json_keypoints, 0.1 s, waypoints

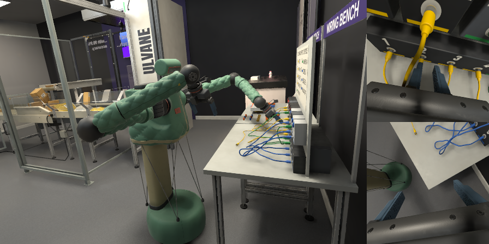R 522 -460 1164, 12 40 -91, 96 -30 0, 110. L 859 246 933, 71 2 -71, 2 -100 -1, 24. Base. Camera 870 -1405 1374, -43 87 -24, 90 42 -10
{"right": {"points": [507.7, -508.2, 1272.3, 460.4, -440.4, 1163.7, 584.5, -478.9, 1163.4]}, "left": {"points": [774.7, 243.2, 1017.5, 859.9, 223.9, 932.5, 858.9, 267.4, 932.7]}, "base": [0.0, 0.0, 0.000]}

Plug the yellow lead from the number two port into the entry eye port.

{"right": {"points": [508.1, -507.8, 1271.5, 460.8, -440.1, 1162.9, 585.0, -478.6, 1162.6]}, "left": {"points": [760.7, 227.1, 1057.5, 845.8, 206.3, 972.6, 845.2, 249.9, 972.5]}, "base": [0.0, 0.1, 0.001]}
